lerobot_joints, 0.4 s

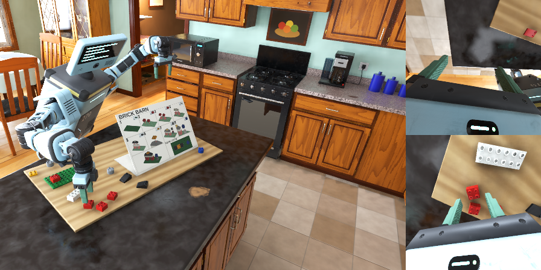R joints -46 107 79 60 91 -98 -26, 471 -664 72, 0 0 -100, -22 98 0, 54. L joints 162 47 -104 87 -59 110 14, 470 302 293, 0 0 -100, -47 -88 0, 110. Torso joints 405. Base. Camera 1025 -1449 831, -13 87 -47, 98 18 7
{"right_j1.pos": -45.8, "right_j2.pos": 106.8, "right_j3.pos": 79.3, "right_j4.pos": 59.7, "right_j5.pos": 91.4, "right_j6.pos": -98.0, "right_j7.pos": -26.4, "right_grip.pos": 49, "left_j1.pos": 162.3, "left_j2.pos": 46.5, "left_j3.pos": -104.4, "left_j4.pos": 87.2, "left_j5.pos": -59.4, "left_j6.pos": 110.5, "left_j7.pos": 14.4, "left_grip.pos": 100, "t1.pos": 404.8, "forward.pos": 0.0, "left.pos": 0.0, "turn_left.pos": 0.0}

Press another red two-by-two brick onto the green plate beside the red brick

{"right_j1.pos": -48.5, "right_j2.pos": 105.6, "right_j3.pos": 77.6, "right_j4.pos": 61.5, "right_j5.pos": 92.7, "right_j6.pos": -93.6, "right_j7.pos": -25.3, "right_grip.pos": 49, "left_j1.pos": 162.3, "left_j2.pos": 46.5, "left_j3.pos": -104.4, "left_j4.pos": 87.2, "left_j5.pos": -59.4, "left_j6.pos": 110.5, "left_j7.pos": 14.4, "left_grip.pos": 100, "t1.pos": 404.8, "forward.pos": -0.1, "left.pos": 0.2, "turn_left.pos": 0.0}
